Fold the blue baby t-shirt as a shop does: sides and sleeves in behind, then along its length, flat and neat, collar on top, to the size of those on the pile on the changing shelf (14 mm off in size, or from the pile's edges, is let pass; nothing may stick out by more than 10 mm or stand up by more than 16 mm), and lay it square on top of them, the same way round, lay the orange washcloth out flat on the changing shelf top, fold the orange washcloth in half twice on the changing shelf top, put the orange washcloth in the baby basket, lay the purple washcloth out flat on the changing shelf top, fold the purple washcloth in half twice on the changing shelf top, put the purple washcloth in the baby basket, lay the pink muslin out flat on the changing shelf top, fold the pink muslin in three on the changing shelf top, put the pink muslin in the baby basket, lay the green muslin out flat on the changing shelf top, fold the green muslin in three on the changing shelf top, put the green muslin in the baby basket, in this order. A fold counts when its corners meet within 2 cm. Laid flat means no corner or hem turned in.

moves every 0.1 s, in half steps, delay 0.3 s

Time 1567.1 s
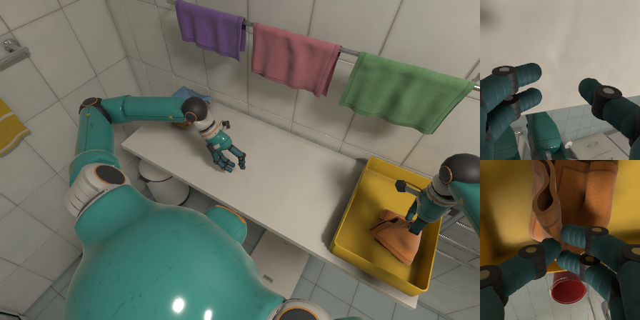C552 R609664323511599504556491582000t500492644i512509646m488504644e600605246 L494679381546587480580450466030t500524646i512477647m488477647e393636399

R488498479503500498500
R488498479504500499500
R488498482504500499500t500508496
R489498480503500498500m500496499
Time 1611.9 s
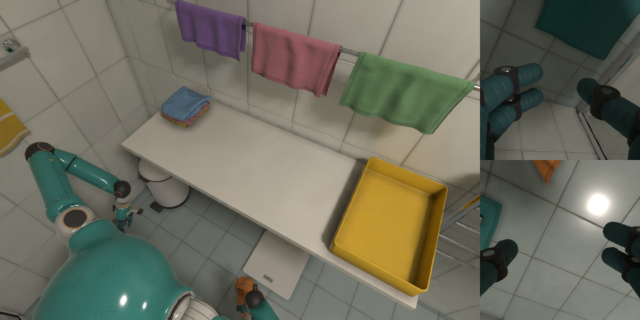C552 R509833299499600499600501496069t500456645i512543647m488543646e538737242 L364791377479593471500470405028t500523646i512478647m488478647e319692404

R501538502e507538502 L500546500497500502500e507548512
R500538500502500499500e506538501 L499548498497500502500e508548514
R502536499e506536501 L500546500497500502500e510546513
R501538502e504540502 L500546500497500502500e510546513
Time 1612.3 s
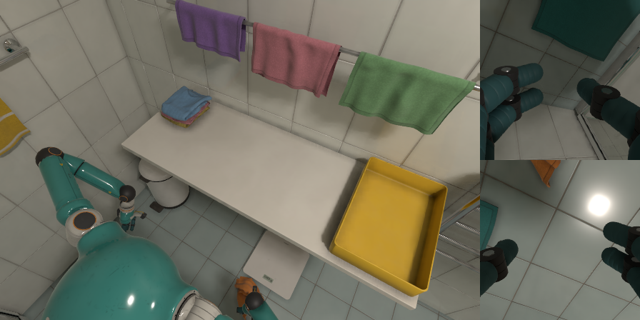C552 R509841299499600499600500496069t500456645i512543647m488543646e539746243 L364801377477592468500467406028t500523646i512478647m488478647e320702406

R501538502e504540502 L501544502497500502500e506546511
R500534500e506536501 L501538502497500502500e503542508
R500526500e506528501 L500528500e498536501
R501516502e502520499 L500518500e497522500
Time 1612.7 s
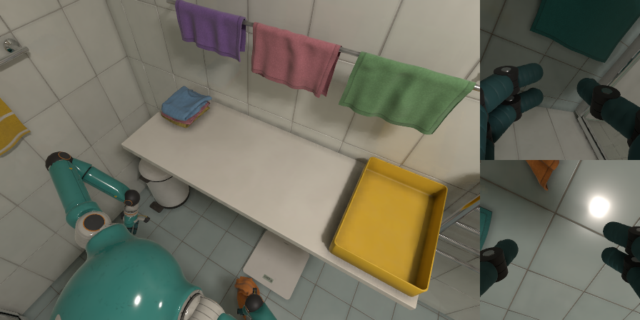C552 R509848299500600500600500497069t500456645i512543647m488543646e540752243 L364810377476591466501465406028t500523646i512478647m488478647e322710408

hold
hold
hold
hold
